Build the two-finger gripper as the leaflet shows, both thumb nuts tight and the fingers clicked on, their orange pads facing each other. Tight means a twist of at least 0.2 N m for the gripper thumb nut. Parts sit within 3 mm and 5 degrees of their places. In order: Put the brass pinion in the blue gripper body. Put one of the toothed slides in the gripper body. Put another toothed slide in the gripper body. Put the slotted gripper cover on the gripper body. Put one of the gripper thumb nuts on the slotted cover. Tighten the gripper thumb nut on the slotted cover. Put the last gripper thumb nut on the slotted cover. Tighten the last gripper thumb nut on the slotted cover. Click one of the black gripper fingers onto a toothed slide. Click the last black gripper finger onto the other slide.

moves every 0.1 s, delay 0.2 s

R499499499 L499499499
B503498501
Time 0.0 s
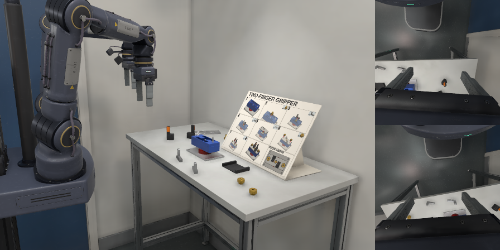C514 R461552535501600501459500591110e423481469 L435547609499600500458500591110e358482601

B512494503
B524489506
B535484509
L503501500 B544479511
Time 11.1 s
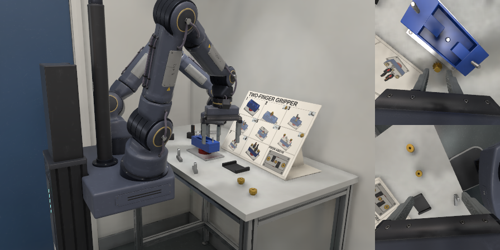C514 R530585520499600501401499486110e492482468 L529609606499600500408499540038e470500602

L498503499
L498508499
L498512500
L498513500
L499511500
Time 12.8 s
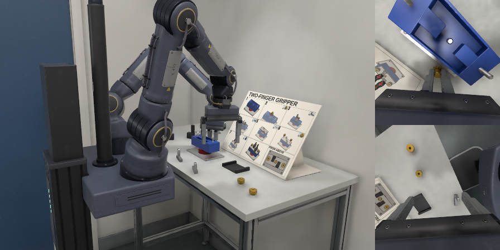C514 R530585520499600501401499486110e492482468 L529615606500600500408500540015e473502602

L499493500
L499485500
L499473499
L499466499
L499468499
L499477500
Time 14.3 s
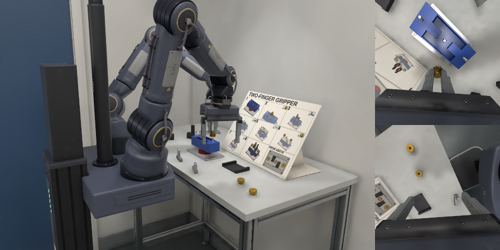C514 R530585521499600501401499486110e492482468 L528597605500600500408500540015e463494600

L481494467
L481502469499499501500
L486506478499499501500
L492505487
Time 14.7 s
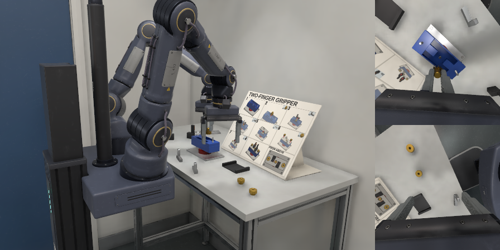C514 R530585520499600501401499486110e492482468 L521594593500600500408499539015e458490595

L496503495
hold
hold
hold
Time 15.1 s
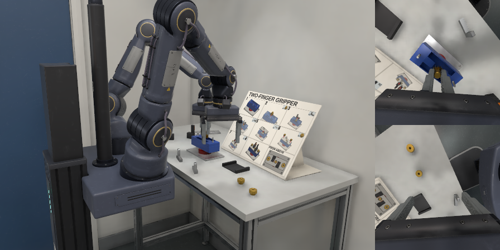C514 R530585520499600501401499486110e492482468 L519596590499600500408499538015e458489594

L499502500
L498505501500501500500
L498506501
L499506501
L499506500
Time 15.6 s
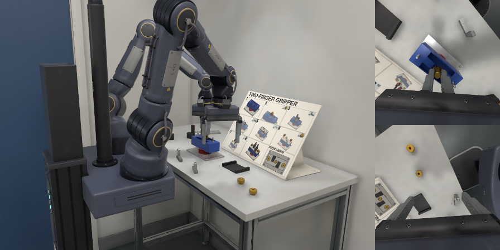C514 R530585520499600501401499486110e492482468 L519597590499600500408499539015e459490594

L499506500
L498506500
L498505500500500500500
hold
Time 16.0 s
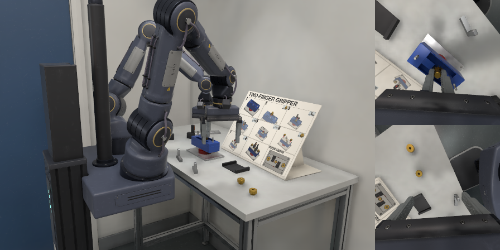C514 R530585520499600501401499486110e492482468 L519600590499600500408499539015e460491594

L498501500
hold
hold
L498501500500500500515
L498501500500500500511
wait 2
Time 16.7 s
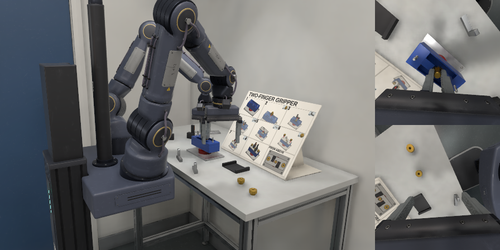C514 R530585520499600501401499486110e492482468 L519601590500600500408500539015e460491594

hold
hold
L499495500
L500488500500499500500
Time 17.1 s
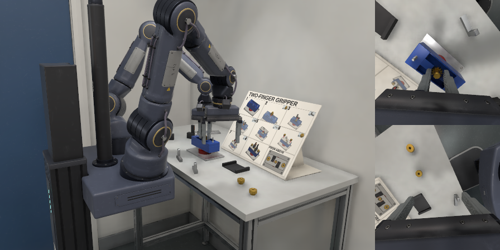C514 R530585520499600501401499486110e492482468 L519601590500600500408500539026e461491594

L496482498500495500506
L488481494500489500500
L477485489500483500500
L467492484500480500500
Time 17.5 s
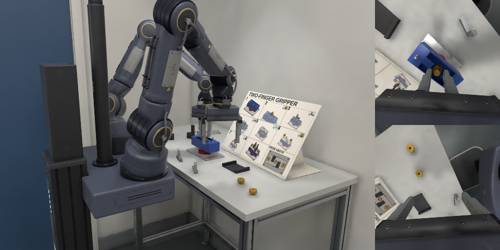C514 R530585520499600501401499486110e492482468 L518596590500600500406500535026e456488593

L460503481500479500500
L457514479500478500500
L458521480500478500500
L463524482500478500500
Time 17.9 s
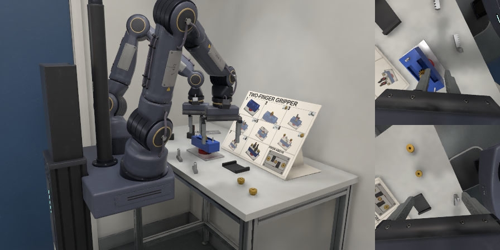C514 R530585520499600501401499486110e492482468 L504595583500600500400500506032e446483589

L472522486500481500500
L482515491500486501500
L492507496500492500500
L497502499
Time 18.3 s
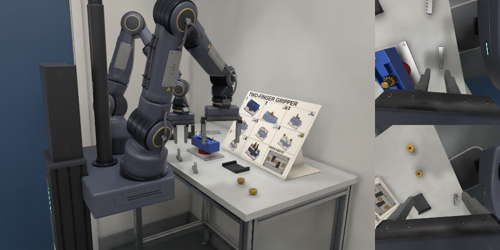C514 R530585520499600501401499486110e492482468 L491604577500600500403500478032e446482584

hold
hold
hold
L500505499
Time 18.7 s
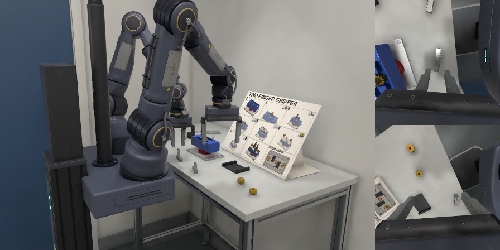C514 R530585521499600501401499486110e492482468 L490605576500600500404500473032e447482584

L500511499
L500516500
L499518500
L499515499
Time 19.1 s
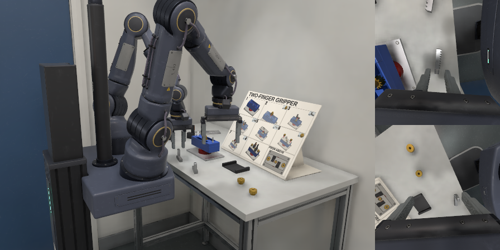C514 R530585520499600501401499486110e492482468 L491610576500600500404500473032e451484583

L499511499
L499505500
L499501500499500500500
hold
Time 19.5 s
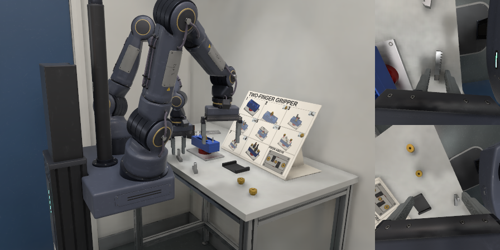C514 R530585520499600501401499486110e492482468 L491615576500600500404500473032e456486582

L499499500500500500468
hold
hold
hold
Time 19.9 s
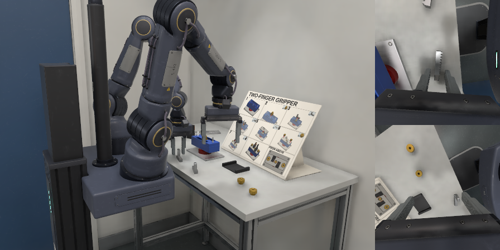C514 R530585520499600501401499486110e492482468 L490614576499600500404499473032e456486582

hold
hold
L499499500
L500493500
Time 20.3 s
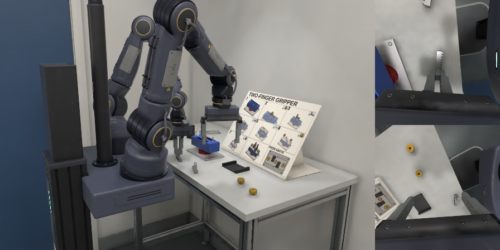C514 R530585520499600501401499486110e492482468 L490614576499600500404499473010e456486582

L500485500
L499475499e475491508
L498469499
L498471500
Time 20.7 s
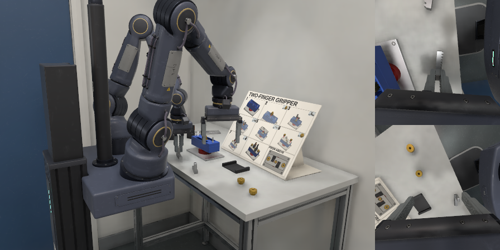C514 R530585520499600501401499486110e492482468 L491609576500600500404500473009e450484584

L499478500
L499488500
L499495500
hold
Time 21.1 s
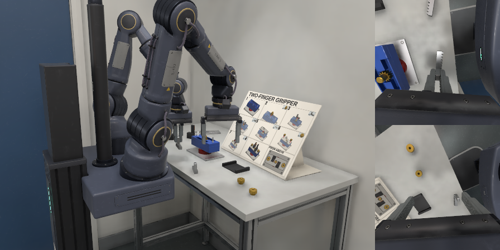C514 R530585520499600501401499486110e492482468 L490600576500600500404500473009e441481586

hold
L502494502500498500500
L506487506500497500500
L518482514500494500500
L529481522500492500500
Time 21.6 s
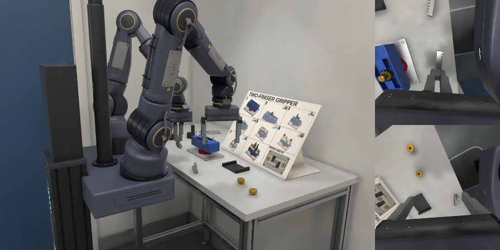C514 R530585520499600501401499486110e492482468 L491599576499600500404499472009e441481586

L537482529500491500500
L542484532500491499500
L543489533500491499500
L542495532500491500500
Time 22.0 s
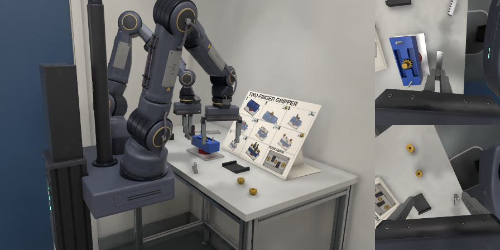C514 R530585520499600501401499486110e492482468 L504591586499600499408499461009e445483588

L531505524501492500500
L521513516501493499500
L510515508
L503511502
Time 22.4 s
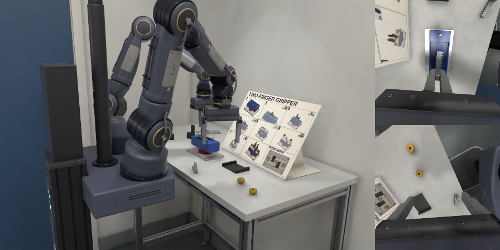C514 R530585521499600501401499486110e492482468 L520591598499600500413499450009e458488589

L499506499500500500500
hold
hold
hold
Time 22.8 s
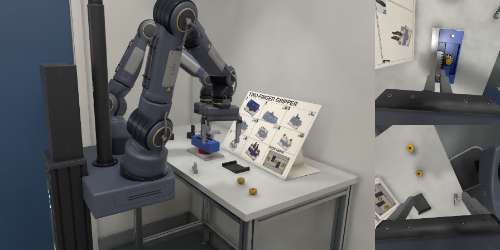C514 R530585520499600501401499486110e492482468 L522595599499600500414499448009e460489589

L498502499
L497504498
L497505498
L498503499
L498502500
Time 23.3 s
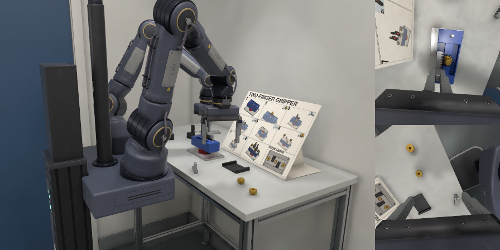C514 R530585520499600501401499486110e492482468 L521596598499600500414499448009e460489589

L497501500
L498501499
L498501499
L499502499
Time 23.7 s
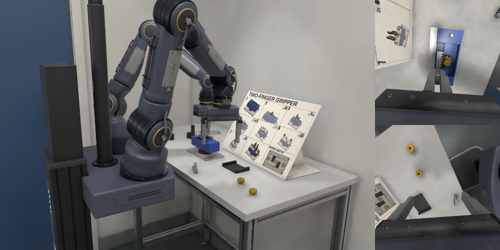C514 R530585520499600501401499486110e492482468 L521597598499600500414499448009e461489589

L499502500
hold
hold
hold
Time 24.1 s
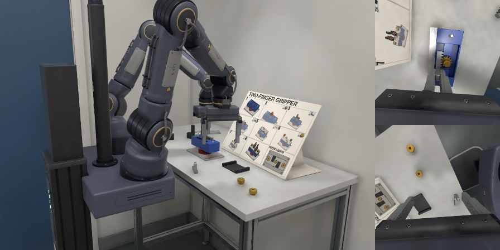C514 R530585520499600501401499486110e492482468 L521598598499600500414499448009e461490589

L499501500
L499502500
L498503500
L499503500
hold
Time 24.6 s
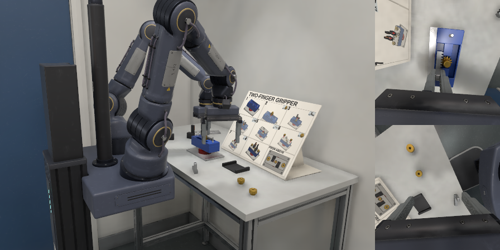C514 R530585520499600501401499486110e492482468 L521599598499600500414499448009e462490589

L499501500500499500515
L499500500500500500511
hold
hold
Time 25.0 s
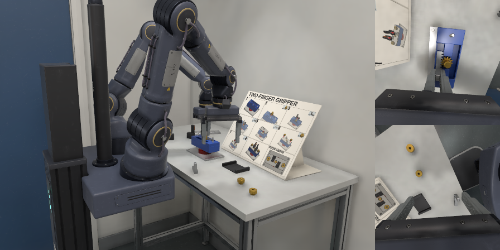C514 R530585520499600501401499486110e492482468 L521600598500600500415499448009e462490589

hold
hold
R498500500500500500460 L498497500
R496506501500500500460 L498485500
R493514504500500500460 L499473502500503500540
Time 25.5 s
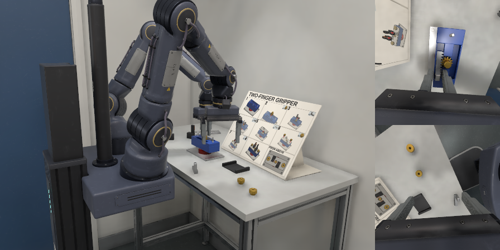C514 R530585520499600501401499486110e492482468 L521600598499600500414499448021e462490589

R484521509500500499460 L500475511500513500540
R475525515500500499460 L500485523500524500540
R467527520500500500460 L502495540500533500540
R465526523 L504502552500536500540
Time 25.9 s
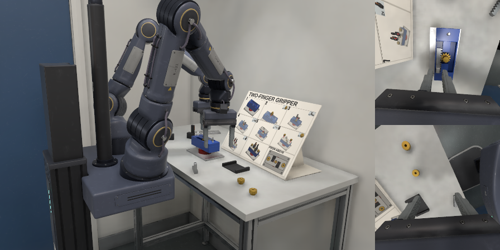C514 R527590522499600501401500486072e494482471 L521592600499600500411499455021e458488590

R465524522500500500500 L504510558500538500534
R468521520 L504515559500539500500
R477515513 L503518561500539500500
R489507506 L504519561500538500500
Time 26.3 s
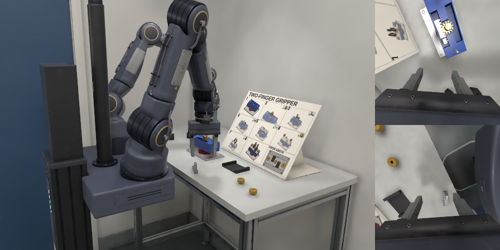C514 R512602532500600501401500486062e501483487 L523594622499600500400499510078e460495606

R496502501 L504521561500538499500
L503523561500539499500
L502522561500539499500
L502519558501538500500
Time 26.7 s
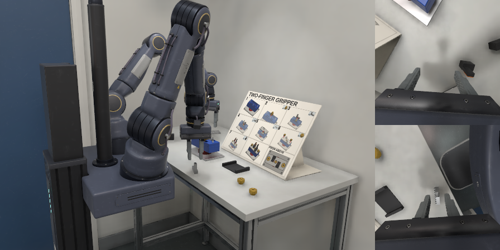C514 R508605535500600501401500486032e502483490 L525602648499600500420500561078e464507622

L503516553501538500500
L502513546501536500500
L501509532500528499500
L501505516501518499500
